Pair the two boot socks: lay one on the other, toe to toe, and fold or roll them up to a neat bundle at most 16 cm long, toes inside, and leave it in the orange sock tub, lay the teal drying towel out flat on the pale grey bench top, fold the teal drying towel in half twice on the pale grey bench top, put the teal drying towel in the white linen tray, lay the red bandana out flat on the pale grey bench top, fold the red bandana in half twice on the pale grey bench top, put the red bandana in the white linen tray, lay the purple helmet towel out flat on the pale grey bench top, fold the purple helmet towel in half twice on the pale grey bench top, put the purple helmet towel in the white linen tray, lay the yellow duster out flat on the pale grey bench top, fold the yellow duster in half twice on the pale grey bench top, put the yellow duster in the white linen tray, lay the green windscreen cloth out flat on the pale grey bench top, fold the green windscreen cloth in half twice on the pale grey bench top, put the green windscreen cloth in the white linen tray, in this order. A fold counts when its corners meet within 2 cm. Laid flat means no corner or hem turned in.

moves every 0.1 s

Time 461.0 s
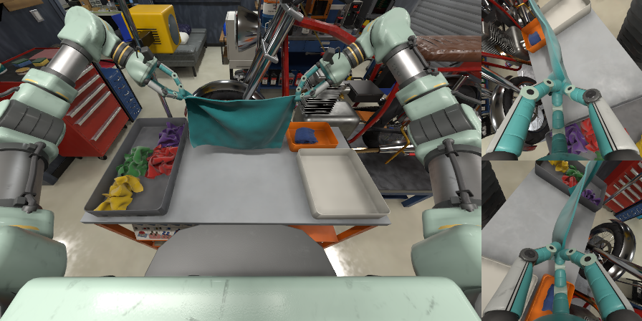C552 R547574374429571500500500600000t500490648i495505644m493501647e603557310 L446574376570571500499500400004t500506647i511499647m496488645e391554310 E500552

hold
hold
R500498498
hold
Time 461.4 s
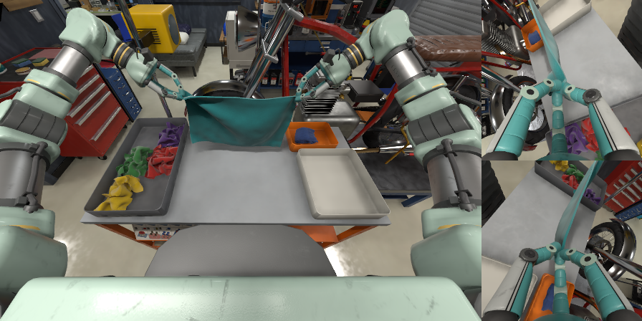C552 R547575375429571500500500600000t500490648i495505644m493501647e602558310 L445575376570571500499500400004t500506647i511499647m496488645e391555310 E500552

hold
hold
hold
hold
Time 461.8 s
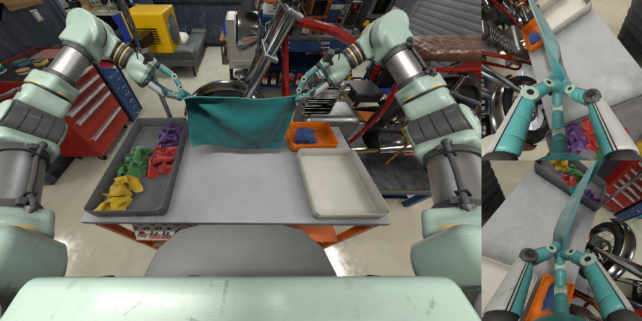C552 R547575375429571500500500600000t500490648i495505644m493501647e602557310 L445575376570571500499500400004t500506647i511499647m496488645e391555310 E500552

R500499490 L500499491
R500499481 L500500483
R501499470 L500500470
R501499462 L501499461
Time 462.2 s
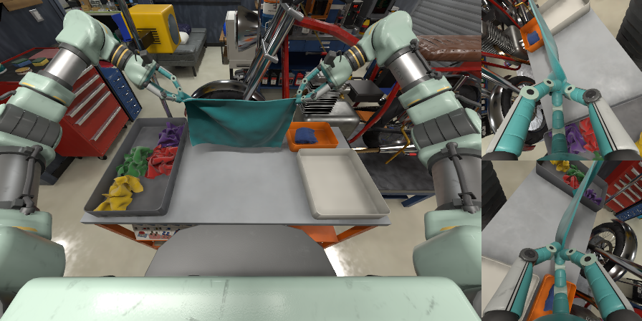C552 R547575371430571500501500600000t500490648i495505644m493501647e606559307 L445575372570571500499500400004t500506647i511499647m496488645e388556307 E500552

R501500456 L500498454
R501500453 L500499452
R501500453 L499499452500501499500
R501500453e523510475 L499500453
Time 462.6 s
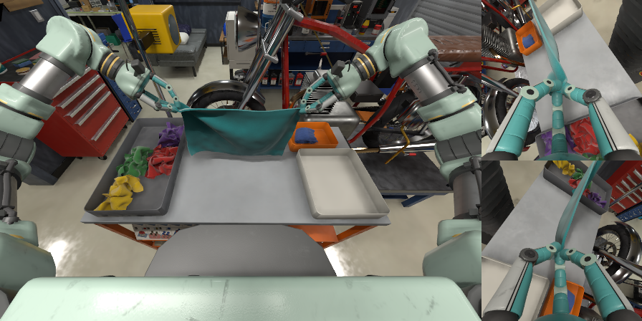C552 R547575357430571501501500600000t500490648i495505644m493501647e616562298 L445575358570571500500501400004t500506647i511499647m496488645e377559298 E500552

R500500454 L499500454
R500501454 L500501454
R499500454 L501501454
R499501453 L501502454
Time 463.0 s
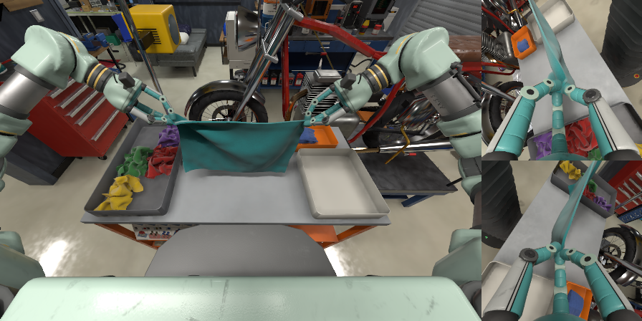C552 R547576343430571501501500600000t500490648i495505644m493501647e624564289 L445576344570571500499501400004t500506647i511499647m496488645e369560288 E500552

R499501452 L501502453
R500503452 L501502453
R500504453 L501503453e484503471
R500505453 L500504454
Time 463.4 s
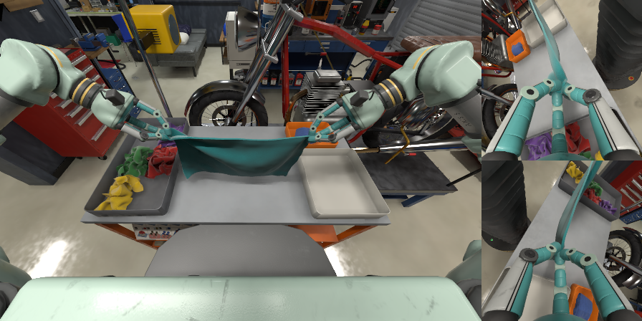C552 R547577328430571501501500600000t500490648i495505644m493501647e630564279 L445577329570571500499501400004t500506647i511499647m496488645e363560278 E500552

R500506454 L500506454
R500507454 L500507454
R500511456 L500511455
R500516461 L499517459
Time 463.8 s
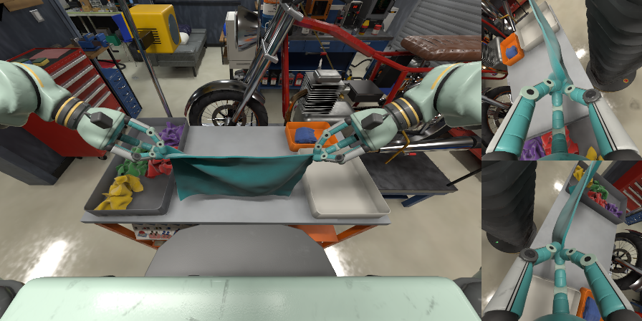C552 R547578315429571501501500600000t500490648i495505644m493501647e636562268 L445579316570571500499500400004t500506647i511499647m496488645e357559267 E500552

R500527473 L499527472
R500535485 L499535486
R500541497 L500541498500500501500
R500542505500500499500 L500542506500500502500
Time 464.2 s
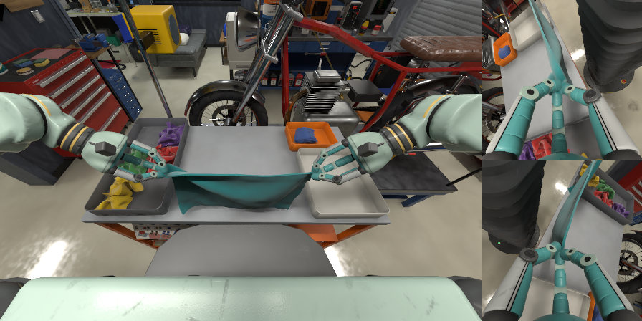C552 R546587307429571501501500600000t500490648i495505644m493501647e638564262 L445588309570571500499500400004t500506647i511499647m496488645e355560260 E500552

R500540514500500497500 L500539514500500503500
R499536522500500496500 L500535521500500503500
R499531529500500496500 L500530528500500504500
R499526531500500496500 L500525530
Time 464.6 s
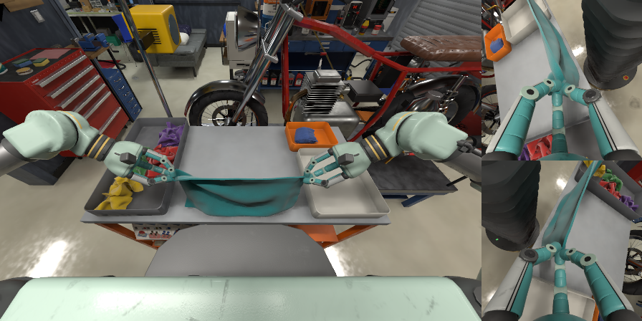C552 R546602313432573500500500600000t500490648i495505644m493501647e636570265 L445602314568573499499500400004t500506647i511499647m496488645e357566264 E500552

R499517523 L500516523500500503500
hold
L500502503
hold
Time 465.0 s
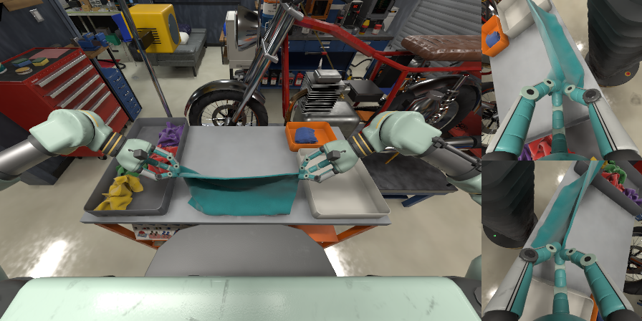C552 R546607319433575500500500600000t500490648i495505644m493501647e633573269 L445606320566575499499500400004t500506647i511499647m496488645e359569268 E500552

hold
hold
R501507512500501499500 L500507511500500501500
R501515524500501498500 L500515523500500502500
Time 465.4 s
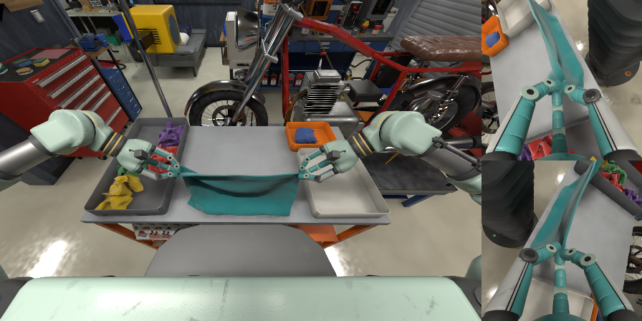C552 R546607320434575500500500600000t500490648i495505644m493501647e633574270 L445607321566575499499500400004t500506647i511499647m496488645e360569269 E500552

R500523533500500497500 L500523533500500503500
R499526534500500496500 L500527535501499504500
R499528533500500494500 L500529534501499506500
R500529531500500493500 L501529532501499507500
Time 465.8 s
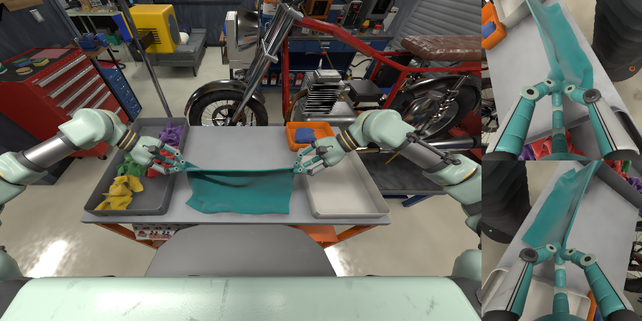C552 R546615330437577500501500600000t500490648i495505644m493501647e628579277 L445615332563578500499500400004t500506647i511499647m496488645e364574276 E500552

R500529529501500493500 L501529531500500507500
R501529529501500493500e477518523 L501529531500500507500
R500529530501500494500 L501529531500500507500
R500529532500500493500 L502529531501500507500
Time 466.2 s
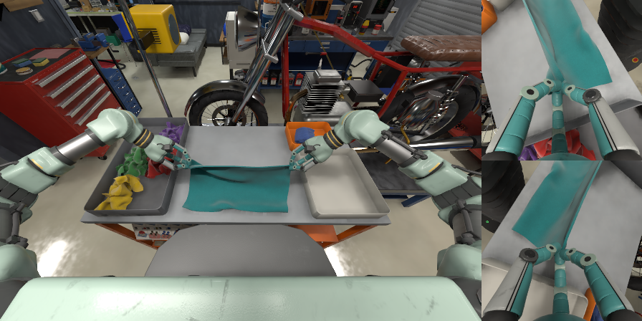C552 R547625341443582500500500600000t500490648i495505644m493501647e621584284 L445625342557582499499500400004t500506647i511499647m496488646e371579285 E500552

R499529532500500493500 L502529530501500507500
R499529533500501493500 L501530530501500507500
R500529532501501493500 L501530530500499507500
R500529532501501492500 L500530531500499508500
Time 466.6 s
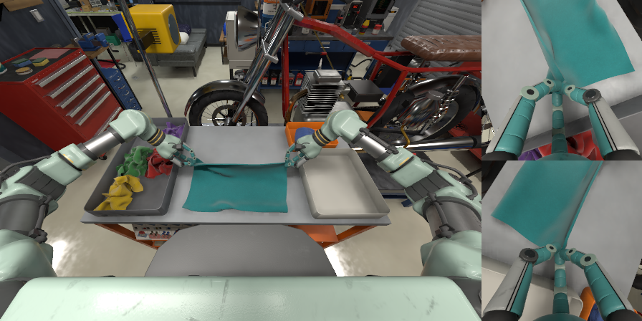C552 R547635351449586500501501600000t500490648i495505644m493500647e613588291 L445636352551586499499500400004t500506647i511499647m496488646e379583292 E500552

R500529532501500492500 L501530531500500508500
R500529533501500491500 L501529533501500508500
R500528533501500491500 L501529533501500509500
R500527532500501491500 L501528533501499509500
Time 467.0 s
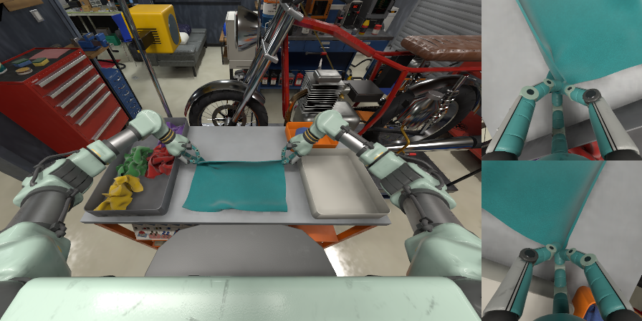C552 R547644361456590500500500600000t500490648i495505644m492500647e603591299 L446645362544590499499500400004t500506647i511499647m496488646e389587300 E500552

R499526530499503490500 L501526531500497510500
R499524528499506489500 L502523529499494511500
R499519524498511489500 L502518525497489512500
R499515520497516489500 L501514521496484512500
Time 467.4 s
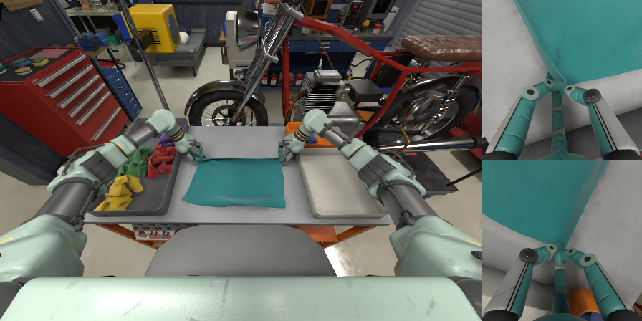C552 R547653371466594500504502600000t500490648i495505644m492500647e592591306 L446654372534594500502499400004t500506647i511499647m496488646e401588308 E500552

R499511517496519489500 L500510517496480512500
R498509514495520489500 L500508514496480511500
R499505510496518490500 L500505510496482509500
R499503506497514492500 L499503506497486507500
